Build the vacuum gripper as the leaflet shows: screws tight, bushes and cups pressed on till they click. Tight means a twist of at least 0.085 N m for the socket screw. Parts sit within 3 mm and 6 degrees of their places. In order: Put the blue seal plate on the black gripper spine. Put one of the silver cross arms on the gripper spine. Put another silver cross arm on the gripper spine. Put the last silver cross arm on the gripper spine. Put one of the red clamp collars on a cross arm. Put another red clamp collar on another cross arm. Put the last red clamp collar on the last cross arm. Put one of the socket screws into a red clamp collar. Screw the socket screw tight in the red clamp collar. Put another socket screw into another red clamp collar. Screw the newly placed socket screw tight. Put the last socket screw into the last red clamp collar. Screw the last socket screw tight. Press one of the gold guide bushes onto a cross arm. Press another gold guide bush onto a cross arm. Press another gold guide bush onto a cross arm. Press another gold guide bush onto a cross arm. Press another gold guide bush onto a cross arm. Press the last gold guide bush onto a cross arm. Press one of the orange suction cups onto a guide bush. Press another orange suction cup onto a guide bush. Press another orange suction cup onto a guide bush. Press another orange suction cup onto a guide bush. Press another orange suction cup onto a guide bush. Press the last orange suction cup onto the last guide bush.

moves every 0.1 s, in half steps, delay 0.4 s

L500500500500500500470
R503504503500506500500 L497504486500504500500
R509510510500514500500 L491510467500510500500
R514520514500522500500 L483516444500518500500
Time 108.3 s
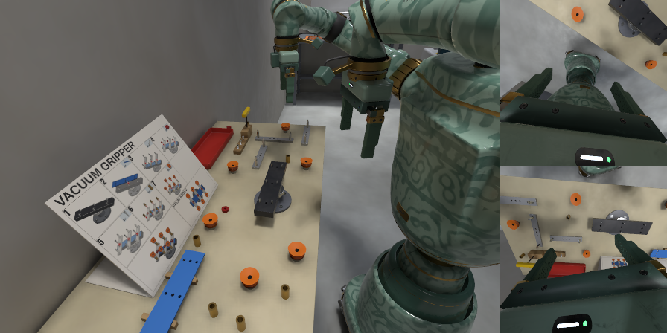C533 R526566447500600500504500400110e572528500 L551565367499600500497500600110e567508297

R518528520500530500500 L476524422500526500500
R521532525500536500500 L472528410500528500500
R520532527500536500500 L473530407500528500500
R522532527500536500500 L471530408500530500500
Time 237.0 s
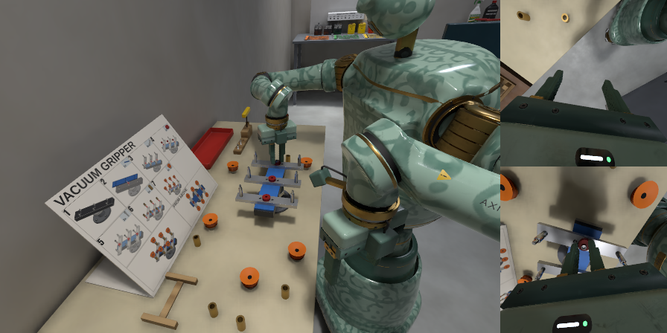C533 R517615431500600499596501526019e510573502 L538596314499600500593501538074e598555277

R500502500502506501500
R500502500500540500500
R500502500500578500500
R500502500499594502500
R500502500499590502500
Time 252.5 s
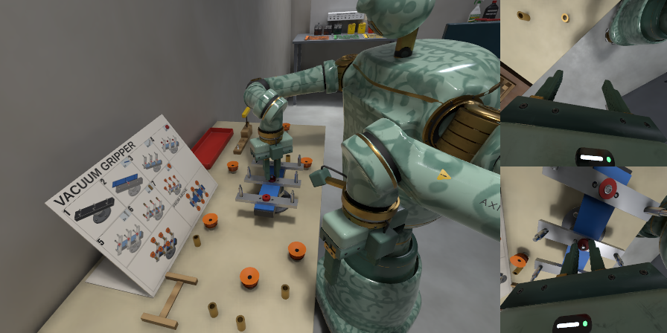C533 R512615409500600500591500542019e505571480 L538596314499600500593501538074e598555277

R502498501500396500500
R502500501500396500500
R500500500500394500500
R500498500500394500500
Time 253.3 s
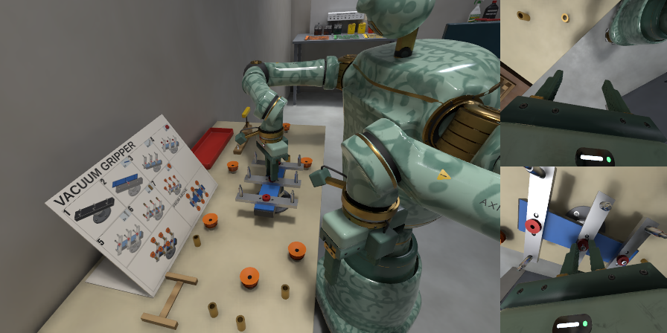C533 R512615409500600500453500588019e504557481 L538596314499600500593501538074e598555277

R502500501500396500500
R502498501500396500500
R500498500500394500500
R500498500500394500500
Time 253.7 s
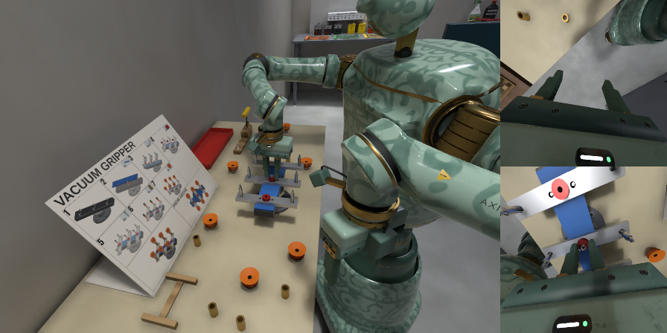C533 R512615409500600500403500526019e505552481 L538596314499600500593501538074e598555277

R500498500503396499500
R502498501502394501500
R502500501500394500500
R499500502500402500500
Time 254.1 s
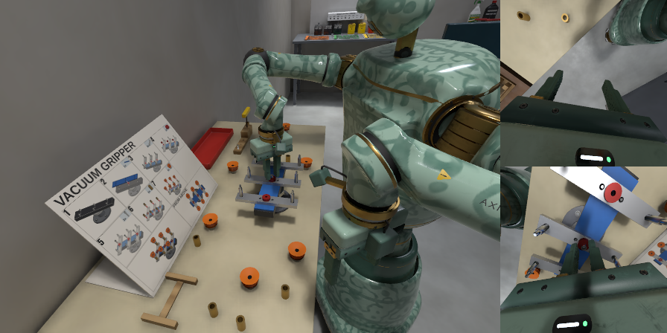C533 R512615409500600499415500448019e505547481 L538596314499600500593501538074e598555277

R499500502500440500500
hold
hold
hold
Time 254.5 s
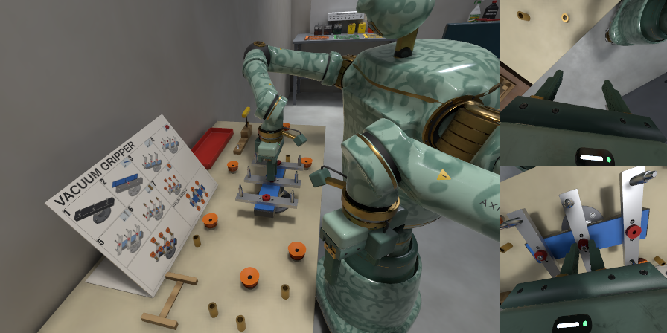C533 R512615409500600500480500402019e506543480 L538596314499600500593501538074e598555277

R502498501500500500481
hold
hold
hold
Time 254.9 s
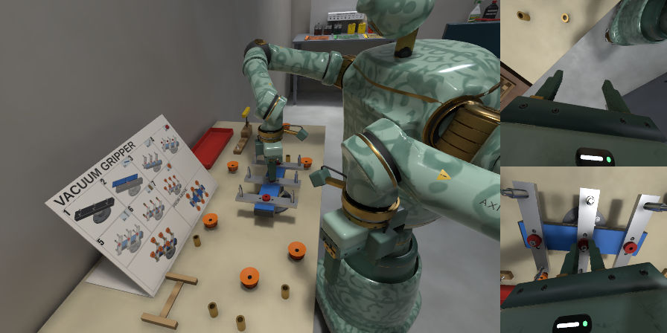C533 R512615409500600500506500400019e506541480 L538596314499600500593501538074e598555277

R501500503501524498500
R501500503501568498500
R501500503500596500500
R501500503500604500500
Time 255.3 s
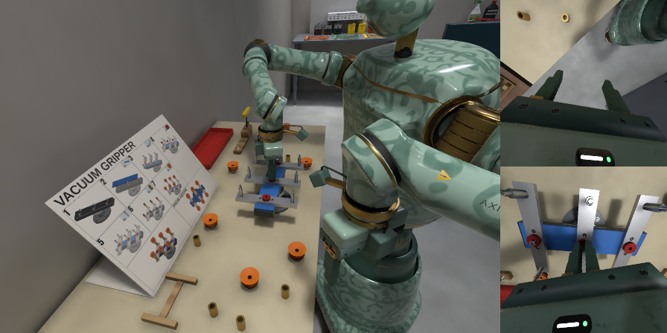C533 R512615409500600499507499400008e506541480 L538596314499600500593501538074e598555277

R501500503500604500500
R501500503500606500500e496524505
R501500503500606500500
R501500503500604500500
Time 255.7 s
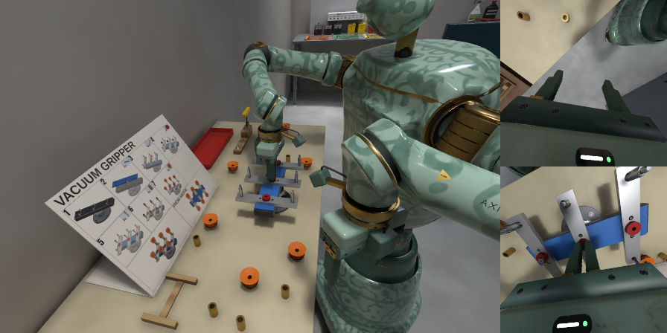C533 R512615409500600500454500411008e506543480 L538596314499600500593501538074e598555277

R501500503500604500500
R501500503500606500500
R501500503500606500500
R501500503500604500500
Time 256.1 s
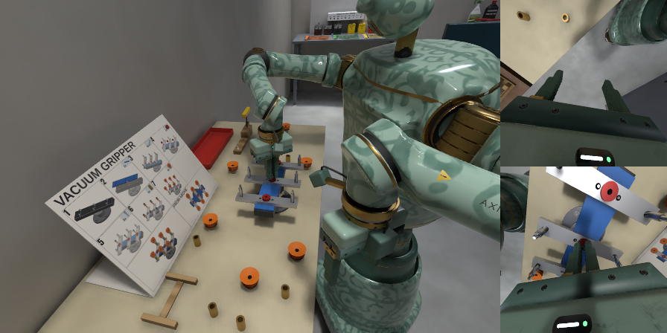C533 R512615409500600500404500471008e505548481 L538596314499600500593501538074e598555277

R501500503500604500500
R501500503500604500500
R501500503500604500500e499534502
R501500503500604500500
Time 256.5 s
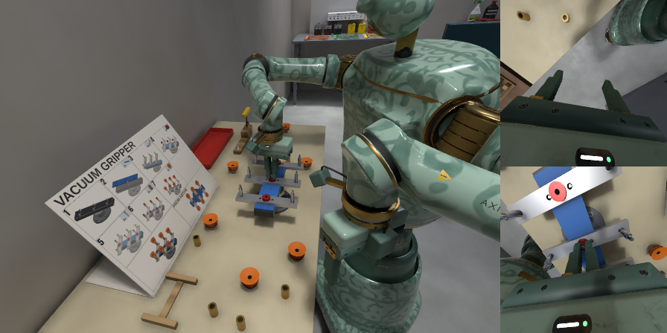C533 R512615409500600500413500549008e505552481 L538596314499600500593501538074e598555277

R502500501500604500500
R502500501499604502500
R502500501499604502500
R501500503498604499500
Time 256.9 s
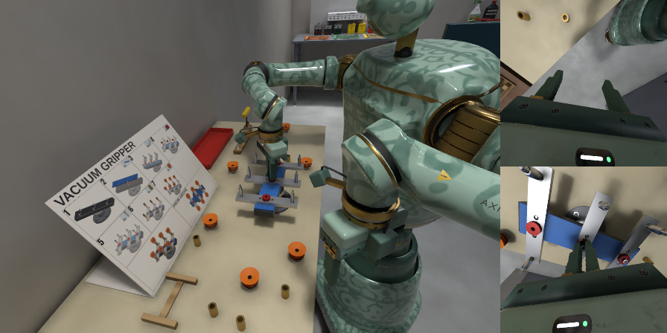C533 R512615409500600500475500597008e504558482 L538596314499600500593501538074e598555277

R501500503498604499500
R502500501500604500500
R502500501500604500500
R502500501500604500500
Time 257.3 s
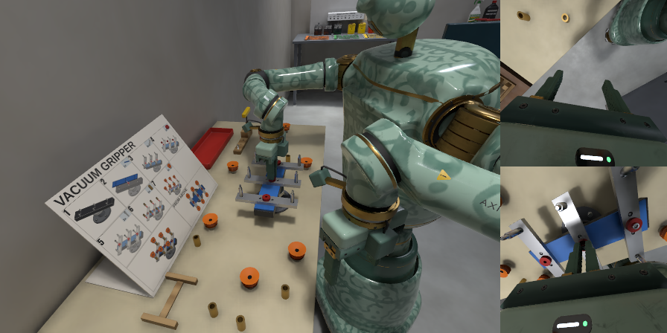C533 R512615409500600500553500585008e505565481 L538596314499600500593501538074e598555277

R502500501500604500500
R502500501498604499500
R502500501498580499500
R502500501500538500500
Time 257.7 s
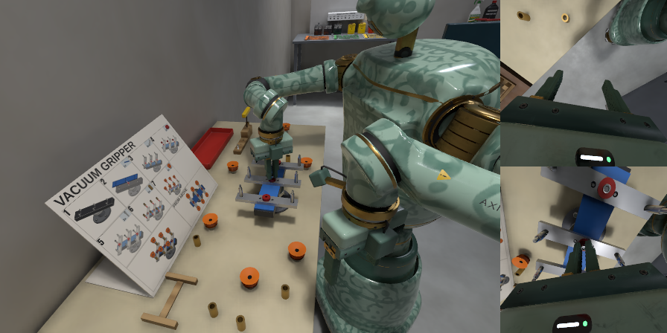C533 R512615409500600500598500521008e505571481 L538596314499600500593501538074e598555277

hold
hold
R502500501500498500511
hold
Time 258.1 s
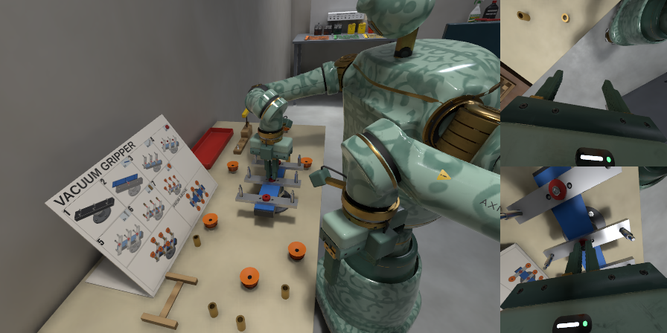C533 R512615409500600500590500456008e506577479 L538596314499600500593501538074e598555277

hold
hold
R500500500500498500500
R500498500500484500500
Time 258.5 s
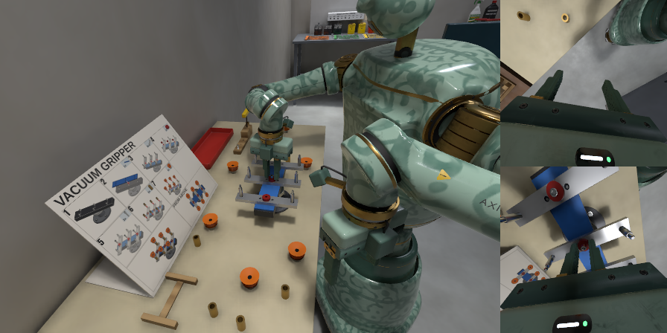C533 R512615409500600500589500455019e506577479 L538596314499600500593501538074e598555277

R502498501500466500500e499496502
R501498503500438500500
R500498500500412500500
R500498500500400500500
R500498500500398500500
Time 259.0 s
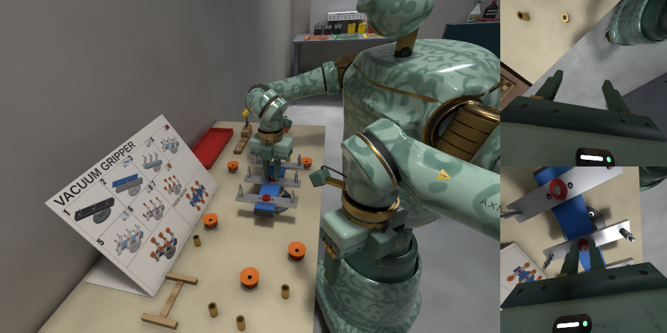C533 R512615409500600500593500464019e506577479 L538596314499600500593501538074e598555277

R499498502500400500500
R501498503500400500500
R502500501500398500500
R500500500500398500500
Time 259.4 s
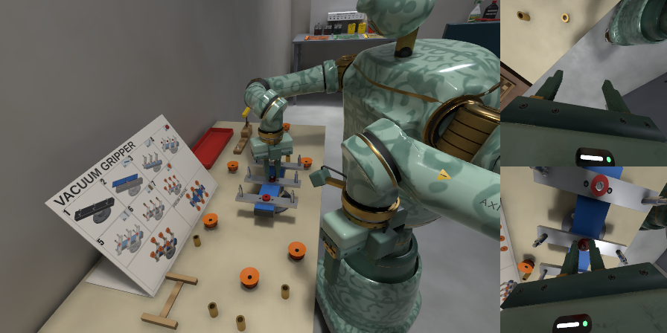C533 R512615409500600500595500530019e505572480 L538596314499600500593501538074e598555277

R500498500500400500500
R502498501500400500500e499478502
R502498501500398500500
R500498500500398500500
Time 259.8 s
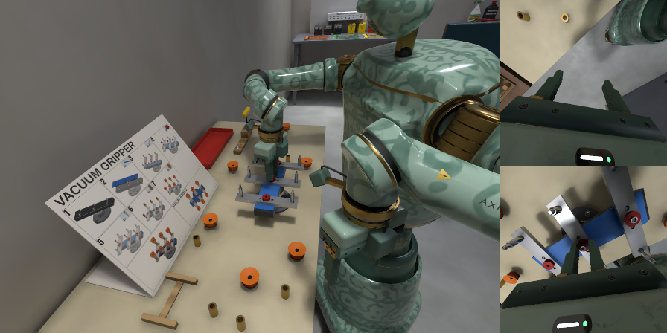C533 R512615409500600500546500589019e505565481 L538596314499600500593501538074e598555277

R500498500500400500500
R500498500500400500500
R502498501500398500500
R502500501500398500500
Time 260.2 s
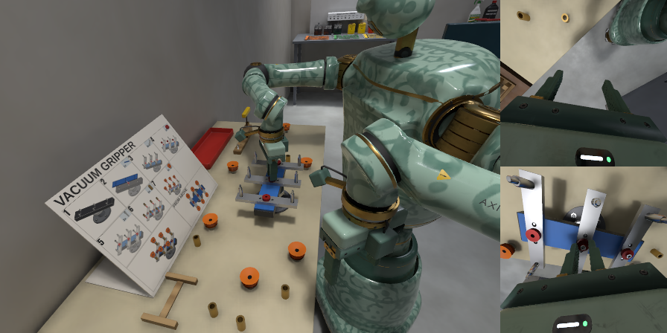C533 R512615409500600500470500595019e504559482 L538596314499600500593501538074e598555277

R502500501502400501500
R500498500502400501500
R500498500501398498500
R500498500501398498500
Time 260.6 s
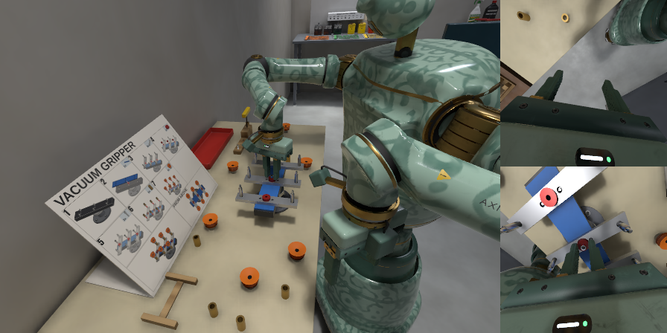C533 R512615409500600500412500547019e505553481 L538596314499600500593501538074e598555277

R500498500500400500500
R501500503500400500500
R502498501500398500500e502490501
R502500501500398500500
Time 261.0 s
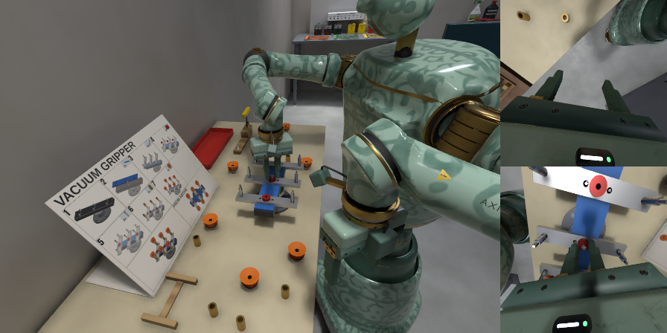C533 R512615409500600500404500471019e505548481 L538596314499600500593501538074e598555277

R500500500500400500500
R500498500500406500500
R502498501501442498500
R500498500500480500500
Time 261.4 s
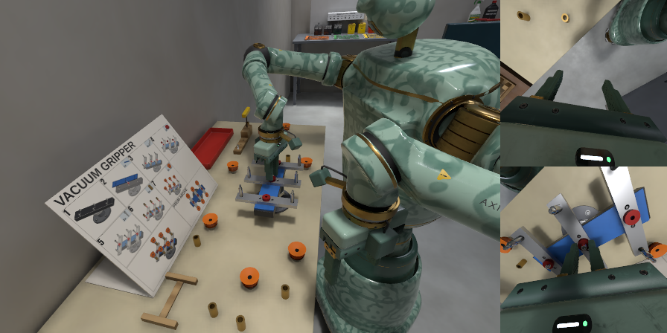C533 R512615409500600500453500412019e506544480 L538596314499600500593501538074e598555277

hold
hold
R502500501500502500481
hold
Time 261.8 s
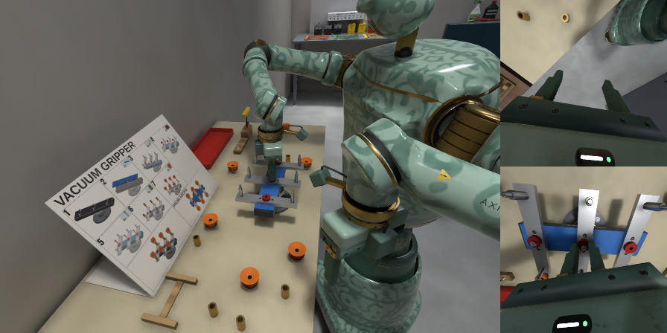C533 R512615409501600500506500400019e506542480 L538596314499600500593501538074e598555277

hold
hold
R501500503502508501500
R501500503500544500500
